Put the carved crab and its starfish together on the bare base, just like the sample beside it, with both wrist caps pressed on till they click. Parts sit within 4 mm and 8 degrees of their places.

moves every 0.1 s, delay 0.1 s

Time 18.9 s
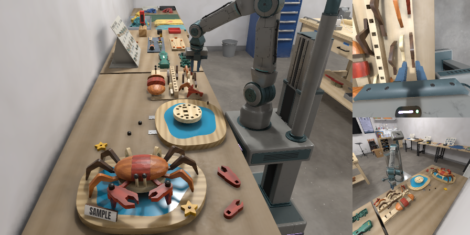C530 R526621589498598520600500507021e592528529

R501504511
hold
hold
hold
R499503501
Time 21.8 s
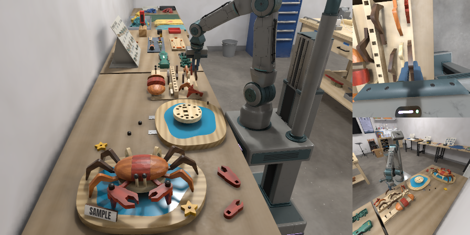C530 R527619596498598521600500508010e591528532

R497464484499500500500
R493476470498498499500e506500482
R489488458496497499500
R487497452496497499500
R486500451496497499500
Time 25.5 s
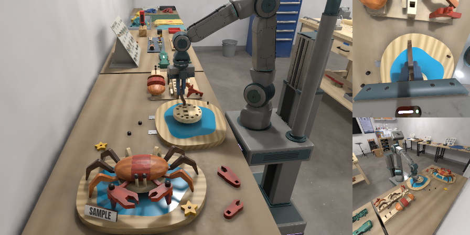C530 R506622520500600500597500525010e586529528

hold
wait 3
R500500499
hold
R500501499
R500503500
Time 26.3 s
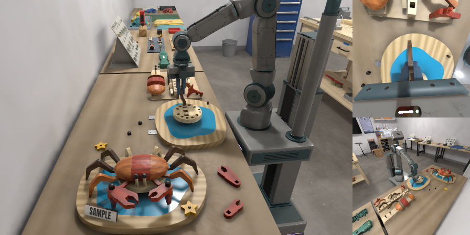C530 R506622520500600500597500525010e586528528

R500504500
R500504500
R500503500
R500503500
R500503500
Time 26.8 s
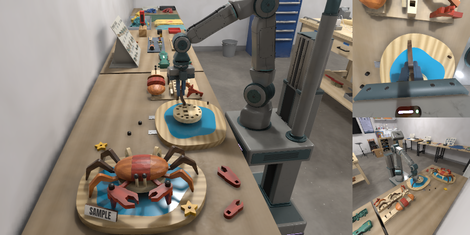C530 R506624520500600500597500525010e586529528

R500503500
hold
hold
hold
R500500500500500500515
R500500500500500500510
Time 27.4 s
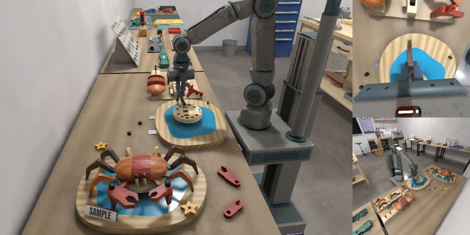C530 R506625519500600500597500525010e585529529

hold
hold
hold
hold
R501492500
R501483500
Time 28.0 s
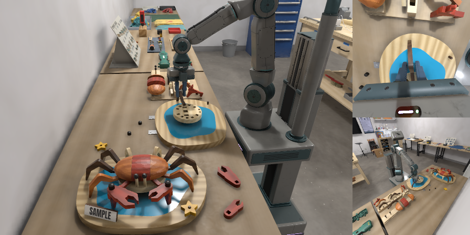C530 R506625519500600500597500525020e585529529

R501473502
R500469507
R501476522502502500500
R502488538504505500500
R503498547505506500500
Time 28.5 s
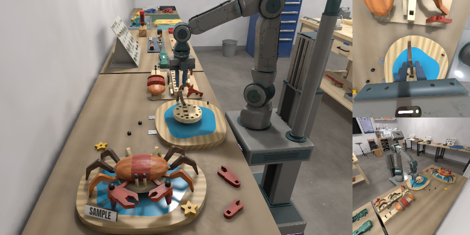C530 R506613521499600500597501525020e591528525

R503502549505506501500
R503503549505506501500
R503502549504507500500
R502502550505507500500
R502503550505506501500
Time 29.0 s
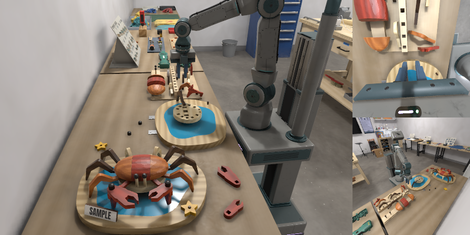C530 R508613548499600509599500513020e591528526

R503503549505506501500
R503503549505506500500
R503503549505506500500
R503504548505506501500
R503511541504505501500
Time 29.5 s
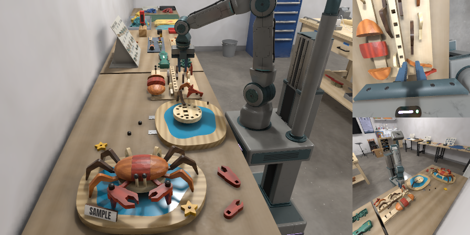C530 R509614574500599517600500501020e587529533

R501518531503503500500
R501522518
R501519508501501500500
R501511502
R500504500
